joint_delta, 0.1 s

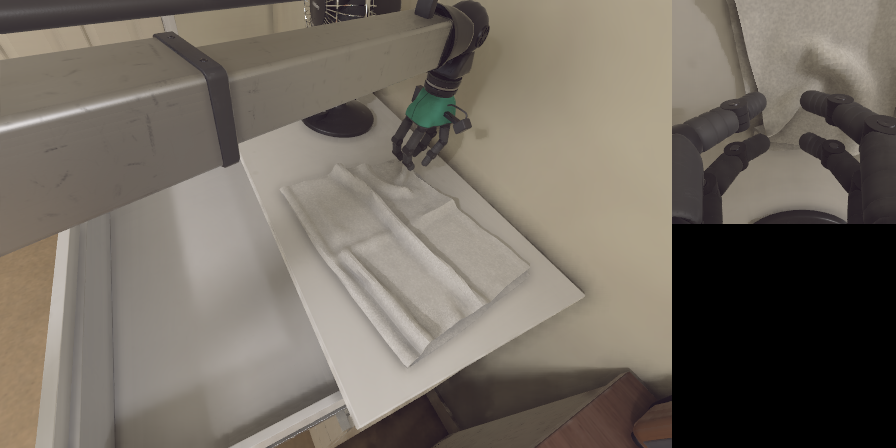R joints 71 307 309 0 -90 -164, 405 -1036 224, 0 0 -100, -5 100 0, 24, tips 18 -20 147, 18 20 147, -18 20 147, -18 -20 146. Torso joints 831. Camera 13 -608 602, 55 -37 -75, -43 -89 12

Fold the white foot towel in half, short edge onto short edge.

R499501501500500541503t500498500i500502500m500503500r500497500
